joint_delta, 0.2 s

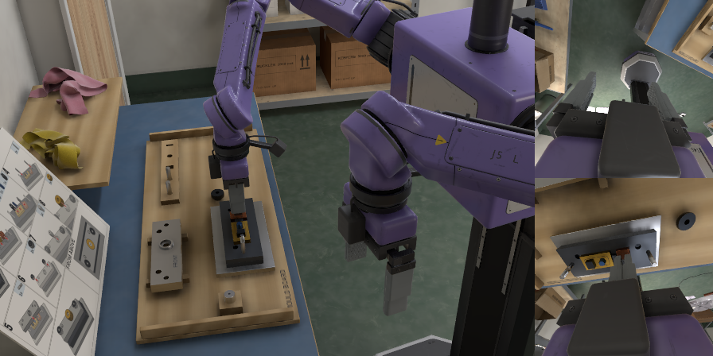R joints 127 38 41 115 -52 -68 90, 448 -176 76, 0 0 -100, -22 -98 0, 5. L joints 154 66 46 120 -24 -116 84, 401 286 269, 0 0 -100, 0 -100 0, 94. Torso joints 730. Base. Camera 707 806 837, -26 -78 -57, -94 35 -5

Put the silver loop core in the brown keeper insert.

R489500499498487508501495 L500500500500500499500500 B500500500
